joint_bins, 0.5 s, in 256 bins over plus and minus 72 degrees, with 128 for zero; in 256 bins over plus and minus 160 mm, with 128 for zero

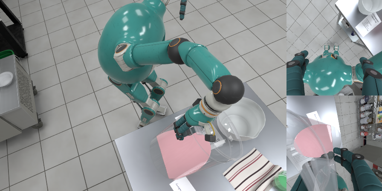R joints 144 35 97 45 37 111 -100, 436 -549 319, -38 -25 -89, -73 -50 46, 0, tips 0 -8 145, 12 5 146, -12 5 146. L joints 169 36 -77 67 -38 115 -7, 302 -45 418, 0 0 -100, 0 -100 0, 126, tips 0 75 145, 12 -74 147, -12 -74 147. Torso joints 405. Camera 500 -824 990, -30 46 -84, 92 37 -12

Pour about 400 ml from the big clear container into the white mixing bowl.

123 110 129 130 122 117 112 0 128 128 128 128 129 129 128 128 128 128 128 128 128 128 128 128 255 128 128 128 128 128 128 128 128 128 128
